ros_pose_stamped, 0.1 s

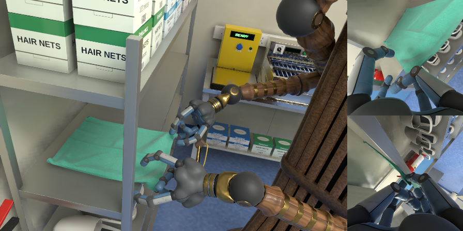R 326 -427 971, 91 -5 -41, 5 100 0, 0, tips 0 34 122, 12 -1 179, 0 54 179, -5 0 173. L 519 -266 977, 42 -81 -41, -89 -45 0, 18, tips 0 -34 122, 52 0 179, 0 -72 179, -15 0 179. Camera 857 203 1571, -54 -65 -54, -81 57 12
right_pose: {position: {x: 0.3265, y: -0.4272, z: 0.9710}, orientation: {x: 0.021, y: 0.838, z: -0.015, w: 0.545}}
right_gripper: {position: 0.0004}
right_thumb: {thumb_x: 0.0000, thumb_y: 0.0344, thumb_z: 0.1216}
right_index: {index_x: 0.0125, index_y: -0.0007, index_z: 0.1787}
right_middle: {middle_x: 0.0000, middle_y: 0.0544, middle_z: 0.1790}
right_ring: {ring_x: -0.0049, ring_y: 0.0001, ring_z: 0.1735}
left_pose: {position: {x: 0.5186, y: -0.2664, z: 0.9774}, orientation: {x: 0.715, y: -0.438, z: 0.465, w: 0.285}}
left_gripper: {position: 0.0182}
left_thumb: {thumb_x: 0.0000, thumb_y: -0.0344, thumb_z: 0.1221}
left_index: {index_x: 0.0521, index_y: 0.0000, index_z: 0.1789}
left_middle: {middle_x: 0.0000, middle_y: -0.0722, middle_z: 0.1793}
left_ring: {ring_x: -0.0154, ring_y: -0.0001, ring_z: 0.1789}

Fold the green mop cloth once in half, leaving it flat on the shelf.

right_pose: {position: {x: 0.3241, y: -0.4292, z: 0.9718}, orientation: {x: 0.021, y: 0.838, z: -0.016, w: 0.545}}
right_gripper: {position: 0.0010}
right_thumb: {thumb_x: 0.0000, thumb_y: 0.0343, thumb_z: 0.1217}
right_index: {index_x: -0.0031, index_y: -0.0004, index_z: 0.1692}
right_middle: {middle_x: 0.0000, middle_y: 0.0547, middle_z: 0.1791}
right_ring: {ring_x: 0.0006, ring_y: -0.0004, ring_z: 0.1708}
left_pose: {position: {x: 0.5187, y: -0.2663, z: 0.9772}, orientation: {x: 0.715, y: -0.438, z: 0.465, w: 0.285}}
left_thumb: {thumb_x: 0.0000, thumb_y: -0.0348, thumb_z: 0.1225}
left_index: {index_x: 0.0522, index_y: 0.0000, index_z: 0.1788}
left_middle: {middle_x: 0.0000, middle_y: -0.0722, middle_z: 0.1792}
left_ring: {ring_x: -0.0152, ring_y: -0.0001, ring_z: 0.1789}
